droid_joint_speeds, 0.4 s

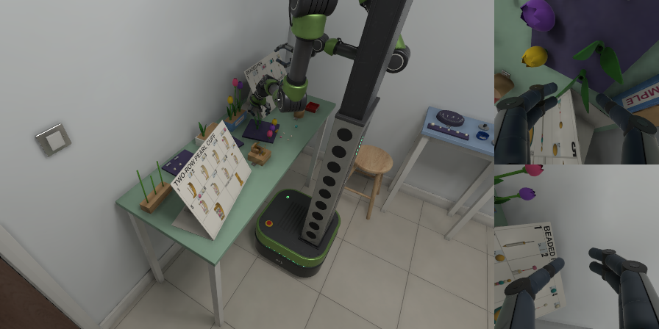R joints -3 -48 143 -1 -56 2, 380 -213 384, 98 2 -18, 18 0 98, 36, tips 0 -27 145, 12 26 147, -12 26 147. L joints -46 0 79 -30 -62 -79, 398 -92 83, 3 -38 -93, 80 56 -20, 57, tips 0 38 146, 12 -36 147, -12 -36 147. Torso joints 838. Base. Camera -267 1138 983, 38 -62 -68, -84 -54 3

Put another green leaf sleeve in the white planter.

[0.00, 0.00, 0.00, 0.00, 0.00, 0.01, 0.72, 0.000, 0.000, 0.000, 0.000, 0.000, 0.000, 0.000, 0.000, 0.000, 0.00, 0.05, -0.19, -0.05, 0.12, 0.09, 0.55, 0.000, 0.000, 0.000, 0.000, 0.000, 0.000, 0.000, 0.000, 0.000, 0.000, 0.000, 0.000, 0.000]
